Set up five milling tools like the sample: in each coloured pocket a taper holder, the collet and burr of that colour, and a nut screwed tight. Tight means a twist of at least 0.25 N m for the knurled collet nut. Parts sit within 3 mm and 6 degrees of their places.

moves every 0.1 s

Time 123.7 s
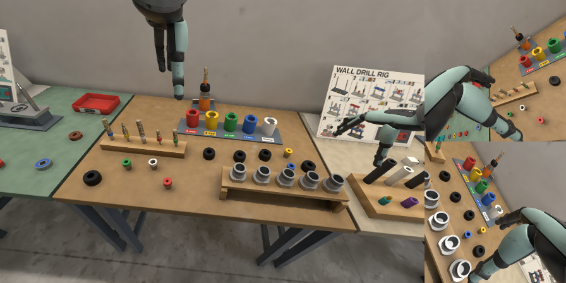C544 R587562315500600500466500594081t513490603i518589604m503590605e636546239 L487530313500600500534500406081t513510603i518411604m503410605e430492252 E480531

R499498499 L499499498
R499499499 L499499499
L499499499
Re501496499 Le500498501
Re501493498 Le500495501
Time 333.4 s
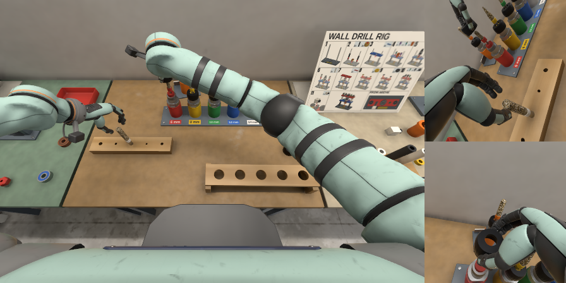C561 R462596365458589518538500592038t512512604i520563606m505563605e539572303 L424613324500600500450500413030t513482605i520440605m506439605e368545250 E500556

R501503499500500498500 L501521499
R501506499 L501519498
R501509498 L501516499
R501510498 L502514499t500499500m500501500
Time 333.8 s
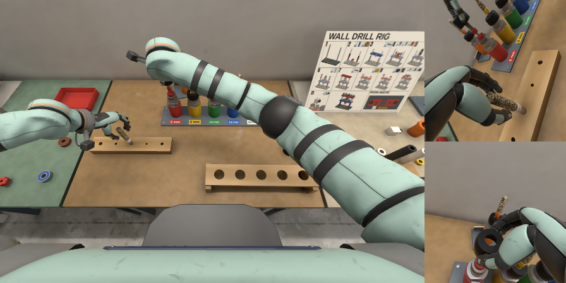C561 R462600365459590518538499592038t512512604i520563606m505563605e538573302 L424622323500600500450500413030t513482605i520440605m506439605e369552251 E500556

R502509499 L502511498t500494499i500503499m500503499
R502508499 L501509498t500497500i500502500m500503500
R501509498 L501505499t500495500i500505500m500505500
R501511498 Lm500504500
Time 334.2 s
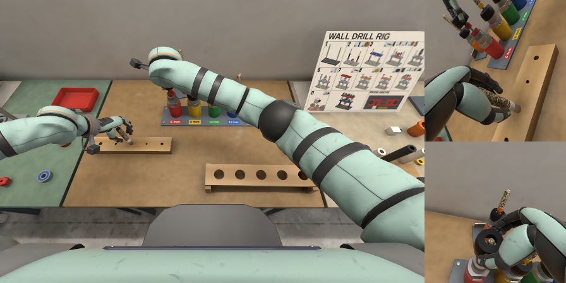C561 R462605365459590518538499593038t512512604i520563606m505563605e538575301 L424627323500600500450500413024t513478604i520442605m506442605e369555251 E500556

R501511499 Lt500496500i500505500m500505500
R502509499 Lt500496500i500505500m500505500
R502509499 Lt500496500i500505500m500505500
R501510499 Lt500496500i500505500m500505500
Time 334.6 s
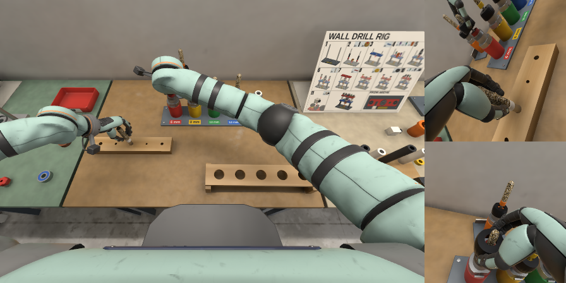C561 R462611365459590518538499593038t512512604i520563606m505563605e538577300 L424627323500600500450500413013t513474604i520448605m506448605e369555251 E500556

R501510498 Lt500498500i500505500m500505500
R501508498 Lt500499500i500501500m500501500
R501507499e499497501 Lt500492498i499502499m499502499
R501505499e499494503 Lt501486495i499504498m499505497
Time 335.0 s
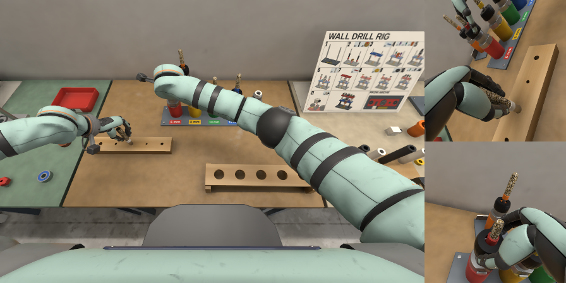C561 R462615365459590518538499592038t512512604i520563606m505563605e538578300 L424627324500600500450500413011t513474605i520450606m506450606e369555251 E500556

R502503499e499495503 Lt502482494i498507497m499507496
R502501499e499496502 Lt502484494
Re498497501 Li498509497m500508497
hold
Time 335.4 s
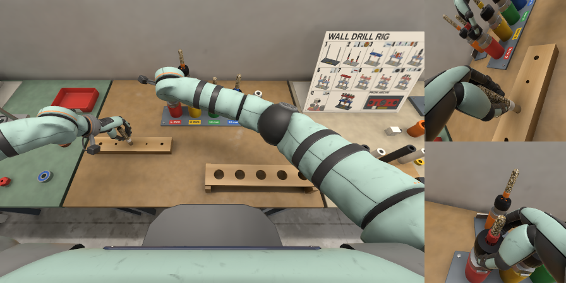C561 R462617365459590518538499592038t512512604i520562606m505563605e538576301 L424627324500600500450500413009t513471604i520450605m505451605e369555252 E500556

Lt501485495
hold
R501499499t501513498i499493498m500494498
R501499499500499500500t500505500i500498500m500498500
